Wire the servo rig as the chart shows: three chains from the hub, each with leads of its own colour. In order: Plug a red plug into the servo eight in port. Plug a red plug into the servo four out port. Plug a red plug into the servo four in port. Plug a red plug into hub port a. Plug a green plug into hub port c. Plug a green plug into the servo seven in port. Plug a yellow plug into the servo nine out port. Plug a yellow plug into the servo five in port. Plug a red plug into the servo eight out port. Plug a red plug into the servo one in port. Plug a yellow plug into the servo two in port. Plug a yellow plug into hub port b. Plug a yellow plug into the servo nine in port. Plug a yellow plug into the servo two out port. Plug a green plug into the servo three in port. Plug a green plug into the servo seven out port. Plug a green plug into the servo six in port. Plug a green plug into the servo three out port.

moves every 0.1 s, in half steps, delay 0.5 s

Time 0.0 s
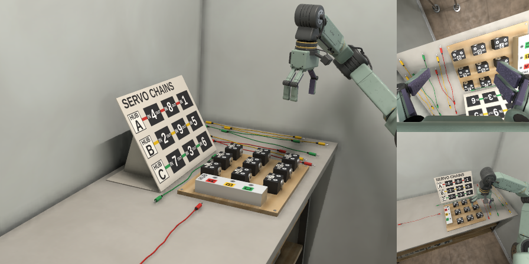C518 R581586616500600500433500426120e635567675

hold
B502503504
B507510516
B513519530
B518527543
B522533552
B523536556
B523536555
B521532550
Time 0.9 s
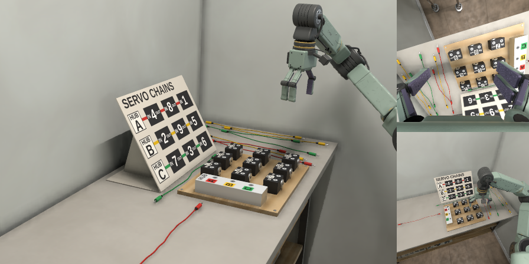C518 R575585609500600500437499423120e626567670

B517526542
B511517529
B505508513
hold
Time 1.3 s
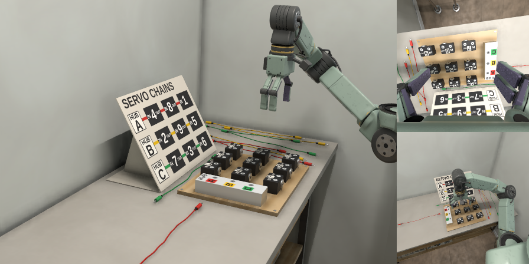C518 R555586583500600500448500414120e601567654

hold
hold
hold
hold
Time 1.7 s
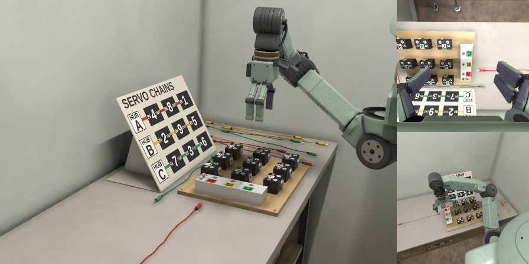C518 R543586561500600500458500409120e578567635

hold
E494500
E473502
E442505
E413507
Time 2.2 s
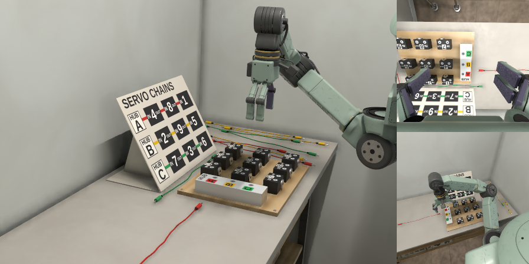C518 R544586562500600500458500409120e578567634

E398508
E404507
E431505
hold
hold
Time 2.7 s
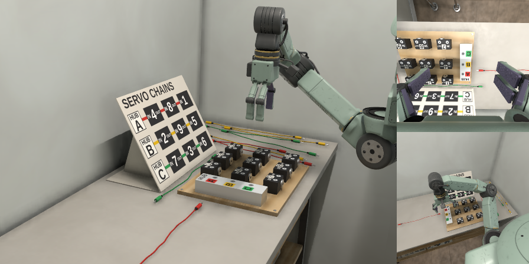C518 R544586562500600500458500409120e578567634

hold
hold
hold
hold
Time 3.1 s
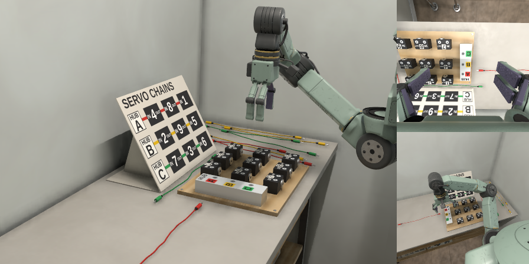C518 R544586562500600500458500409120e578567634

R501502502500500500494
R511508515
R520514528500502500487
R526518538500504500500
R529522544500504500489
R531524549
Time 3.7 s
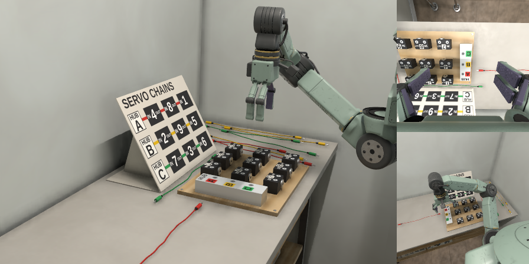C518 R544586562500600500458500409120e578567634

R535528552499504498481e540524550
R539532557e566510553
R544534563502504499482e576510555
R544532563502506499500e574518552
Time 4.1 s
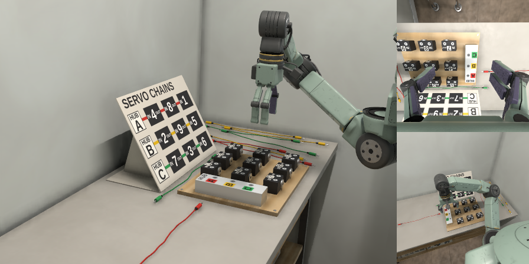C518 R548589569499600500457500410106e581569640

R542534562499506498483e585514547
R542534562499504498500e592512542
R539528557502504499489e589504530
R534526550e577510524
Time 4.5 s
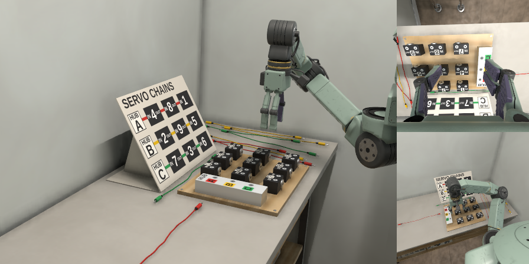C518 R556596581500600500454499411084e592574652

R529524544500502500489e566512518
R525520541499502498500e558514517
R521514532501504497500e550506508
R513508518502502499500
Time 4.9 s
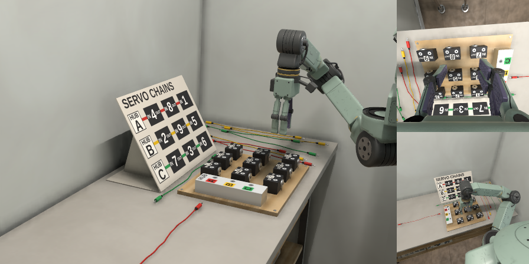C518 R566603594500600500451499413063e610577662

hold
R500500500500500500500
hold
R503500503500500500497e511494499
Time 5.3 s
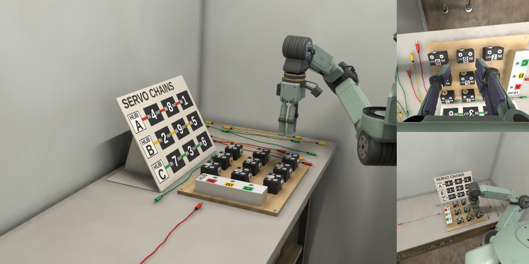C518 R572608604500600500449500414050e626580667

R513500518500502500500e538490500
R524502537500504500494e564494499
R531504549500504500500e579504499
R537506551500504500496e587504493
R538512555500504500500e588506490
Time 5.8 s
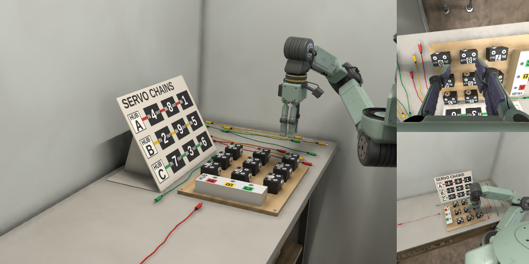C518 R573609605500600500449500414050e630581667

R539520557500504500494e594504483
R540528559500506500500e599498472
R539532557502508499492e590506472
R538536553502508499500e582506469
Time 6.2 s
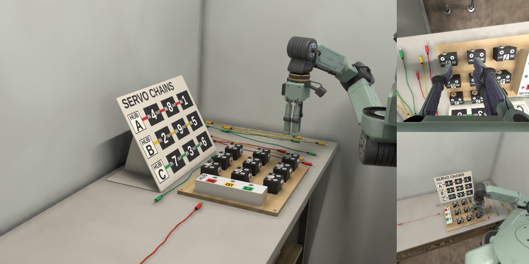C518 R578609612500600500447500415044e642580667

R534538546500506500495e569512473
R531542539
R526546532502504499500e543522483
R521548526502504499500
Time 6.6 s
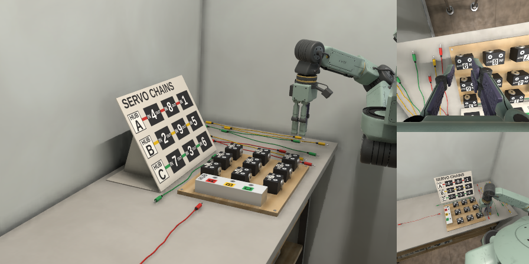C518 R587614626500600500443500418034e668582662

R516548521e529524491
R512546517500502500500
R511542510500502500503
R507526506
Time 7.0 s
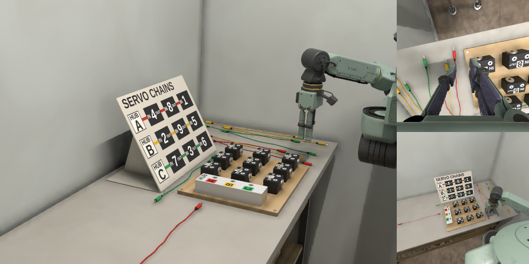C518 R594622635500600499440499420027e678585658

hold
R500500500502500499495
hold
hold
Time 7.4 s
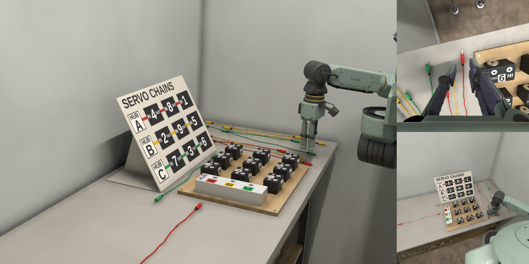C518 R598632639500600500439500421027e684590656

hold
hold
R497506499
R495512498498498501497
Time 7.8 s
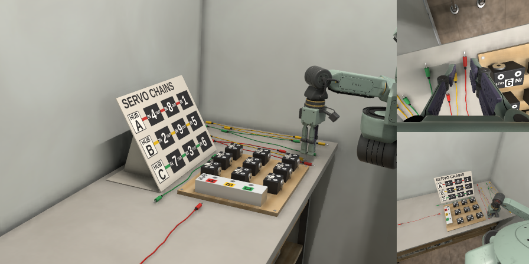C518 R599636640500600500438500421029e686593656

R493518499498496501507
R493522499500496500500
R495524498500496500500
R497524497500496500500
R497522499
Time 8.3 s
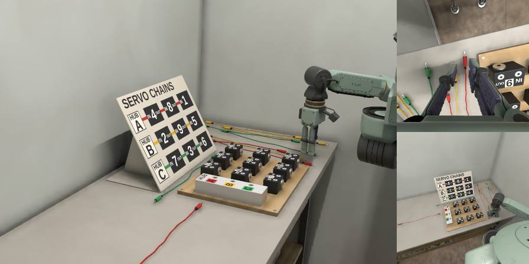C518 R598637640500600500438500421025e685593657

R499520498
R500518500500500500503
R501516502
hold
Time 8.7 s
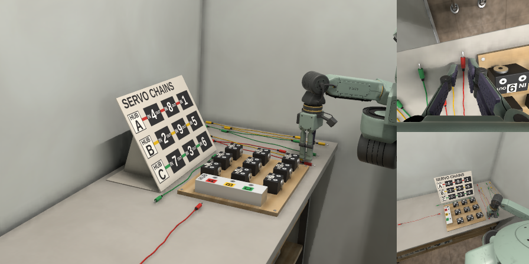C518 R597641640500600500441500419022e684596658

R500502500500500500496
hold
hold
hold
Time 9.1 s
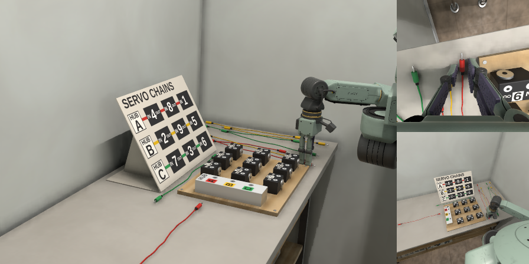C518 R597646639500600499441500419024e684598658

hold
R500502500
R500504500
hold
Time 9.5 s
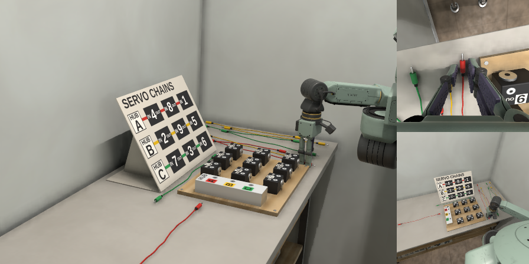C518 R597646640500600500441500419021e684598658

hold
R502502499
R502498499500500500490
R502498499500500500490
R500498500500500500488
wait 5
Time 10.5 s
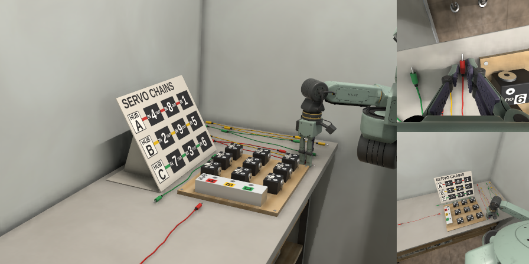C518 R597646639500600500441500419014e684598658

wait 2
R501496502501508502500e506490493
R501492502501516502500
R503490501503518503500
R501488502503520503500
R501488502502522504500
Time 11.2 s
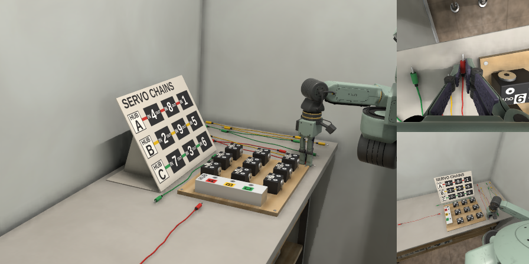C518 R597646639500600500442500419010e684598658

R501490502502524504500
R501492502503526503500
R501494502503528503500
R501496502505532502500
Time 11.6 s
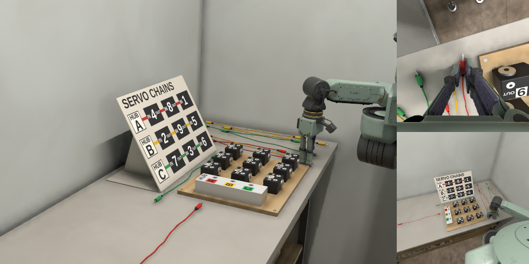C518 R597644640498600502433500426010e686596657

R503498501507534501500
R502498499507534501500e500466487
R502498499507534501500
R504498498507536501500
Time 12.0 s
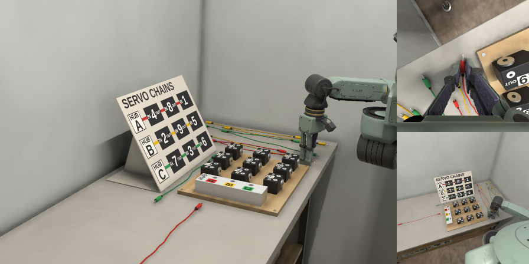C518 R597642640496600504418500442010e688592654

R504498498505536502500
R504498498507538501500e495478494
R502498499507536501500e488498508
R500496500505532502500
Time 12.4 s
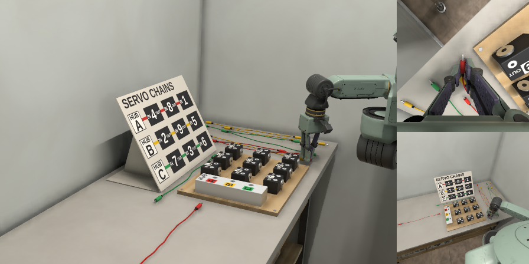C518 R598642640497599510407501462010e688587652

R501498502503520501500
hold
hold
hold
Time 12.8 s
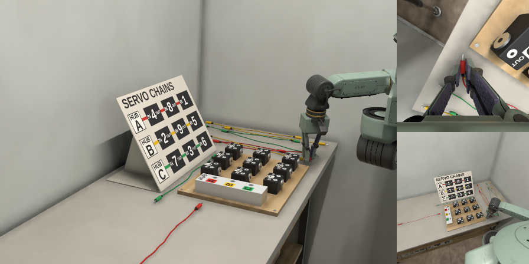C518 R599641640501599516400502493010e686581651

R500498500e497506503
Re497510503
Re499514498
Re499518494
Re499522494
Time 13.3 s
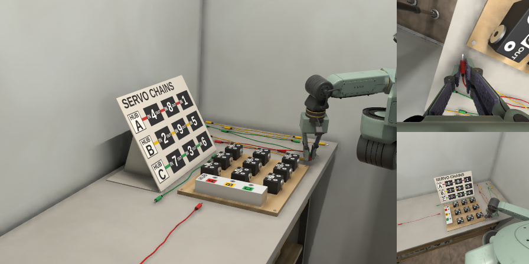C518 R599641640502598517400501502010e686580651

Re497524495
Re497522495
Re497520495
Re497514497
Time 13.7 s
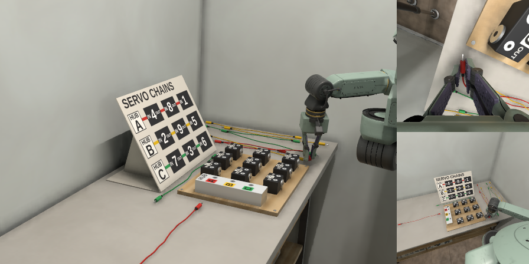C518 R599641640501598517400501501010e686582651

R500502500e497508499
hold
hold
hold
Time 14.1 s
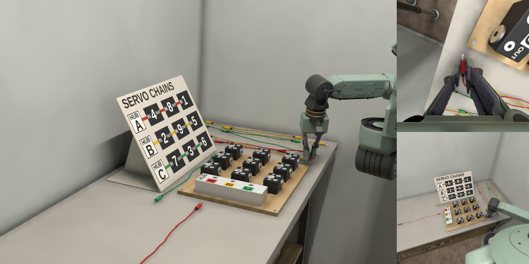C518 R599641640501598517400501501010e686588650

R500500500502510499500e493510508
R502502499504520500500e487514515
R501504497507526501500e487500510
R503504497507530501500e484492509
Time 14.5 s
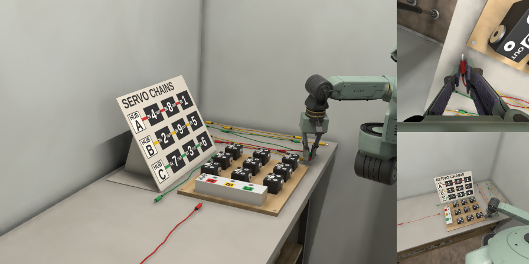C518 R599641640502598517400501501010e685589649

R502508495506532499500e480500514
R500510496506532499500e474504516
R498512496506528499500e475496512
R497512495505522497500e477498513
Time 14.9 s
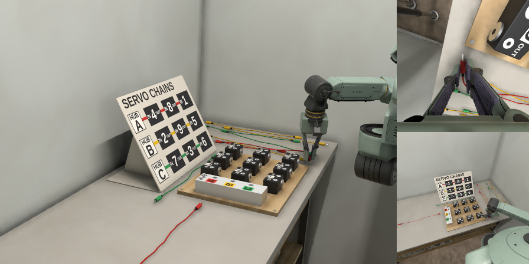C518 R599641640503598519401501511010e684591651

R500510496504514498500
hold
hold
hold
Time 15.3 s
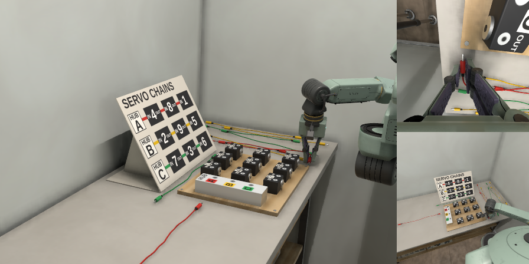C518 R599643639508597523406500534010e680590654

R496500495498498501500
R494498492
R494500492498500501500
R497502493
